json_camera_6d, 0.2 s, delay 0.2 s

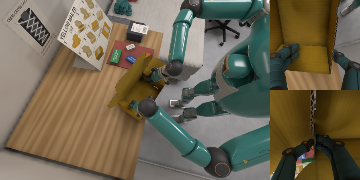R 81 -75 766, -42 10 90, -52 79 -32, 0, tips 0 -9 145, 12 6 146, -12 4 146. L 26 117 684, -8 22 97, 79 61 -7, 77, tips 0 47 145, 12 -46 147, -12 -48 146. Base. Camera 741, 5 -34 -94
{"right": {"position": [0.081, -0.075, 0.766], "rotation": [0.747, 0.604, 0.280, -0.519, 0.792, -0.323], "gripper": 0.000, "thumb": [0.000, -0.009, 0.145], "index": [0.012, 0.006, 0.146], "middle": [-0.012, 0.004, 0.146]}, "left": {"position": [0.026, 0.117, 0.684], "rotation": [0.606, -0.764, 0.222, 0.791, 0.608, -0.067], "gripper": 0.077, "thumb": [0.000, 0.047, 0.145], "index": [0.012, -0.046, 0.147], "middle": [-0.012, -0.048, 0.146]}, "base": [0.000, 0.000, 0.000]}

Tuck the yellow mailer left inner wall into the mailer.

{"right": {"position": [0.082, -0.072, 0.775], "rotation": [0.756, 0.596, 0.272, -0.514, 0.797, -0.317], "gripper": 0.000, "thumb": [0.000, 0.015, 0.131], "index": [0.012, -0.014, 0.136], "middle": [-0.012, -0.015, 0.136]}, "left": {"position": [0.020, 0.133, 0.684], "rotation": [0.784, -0.560, 0.268, 0.612, 0.770, -0.183], "gripper": 0.091, "thumb": [0.000, 0.056, 0.146], "index": [0.012, -0.054, 0.147], "middle": [-0.012, -0.055, 0.147]}, "base": [0.000, 0.000, 0.000]}
